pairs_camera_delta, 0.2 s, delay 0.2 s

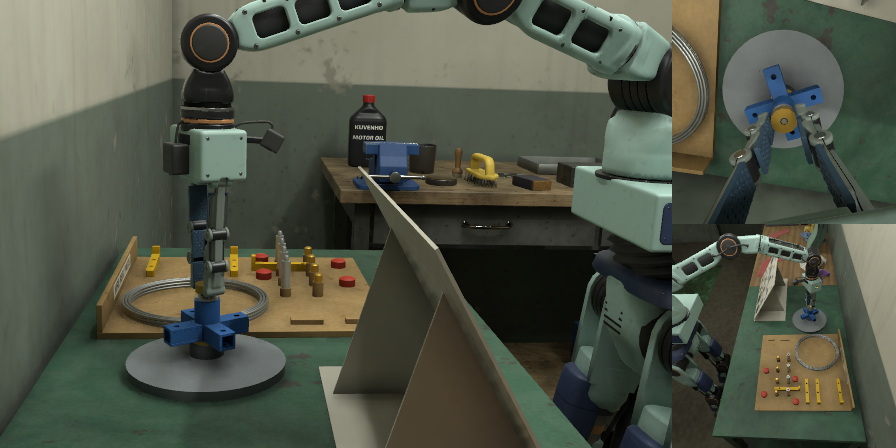R -160 63 991, -3 98 20, 55 18 -82, 27. Base. Camera 1249, 4 -98 -21

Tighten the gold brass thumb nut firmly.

grip=+15 | base forward=+0 left=+0 turn_left=+0.0
